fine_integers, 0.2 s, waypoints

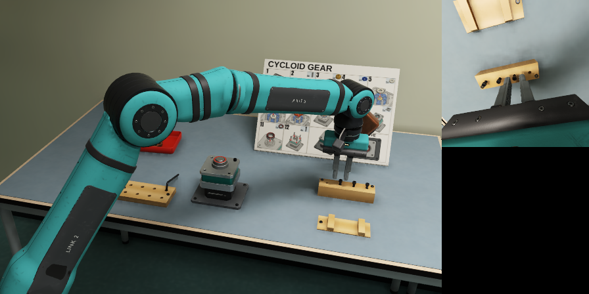R 585 -718 69, 0 0 -100, 11 99 0, 18. Camera -499 -557 749, 86 14 -49, 15 -99 -1
58450,-71814,6892,1689,31370,60,1791

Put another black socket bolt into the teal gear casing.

58434,-72033,6637,1724,31365,23,1791
